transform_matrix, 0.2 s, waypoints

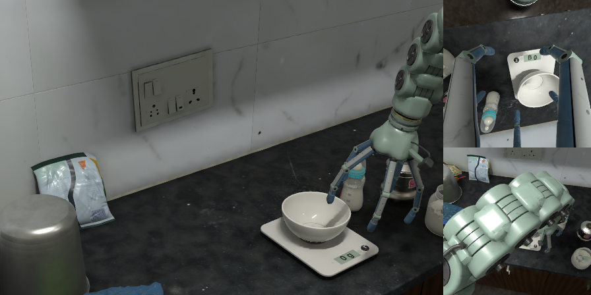R 512 -217 124, 19 9 -98, 86 46 21, 162, tips 0 -86 191, 82 -27 191, 51 71 192, -51 71 192, -83 -27 192. Camera -272 813 884, 70 -55 -46, -61 -79 4
matrix: -0.469 0.862 0.192 0.512 0.883 0.461 0.087 -0.217 -0.014 0.210 -0.978 0.124; gripper: 0.162; thumb: 0.000 -0.086 0.191; index: 0.082 -0.027 0.191; middle: 0.051 0.071 0.192; ring: -0.051 0.071 0.192; little: -0.083 -0.027 0.192

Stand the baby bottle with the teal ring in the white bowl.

matrix: -0.477 0.860 0.183 0.544 0.877 0.478 0.041 -0.241 -0.053 0.180 -0.982 0.137; gripper: 0.147; thumb: 0.000 -0.083 0.191; index: 0.070 -0.023 0.191; middle: 0.045 0.062 0.192; ring: -0.045 0.063 0.192; little: -0.072 -0.023 0.192
